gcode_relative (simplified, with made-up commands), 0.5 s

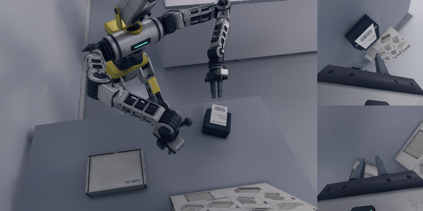R 587 -203 149, 0 0 -100, 99 14 0, 30. L 518 160 142, 69 -48 -54, 65 8 76, 31. Base. Camera 808 -423 887, -45 35 -82, 60 80 1

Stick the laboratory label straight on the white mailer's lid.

T2 G91 G1 X12.1 Y12.4 Z-6.1 A7.7 B-8.3 C-15.8 S30.4
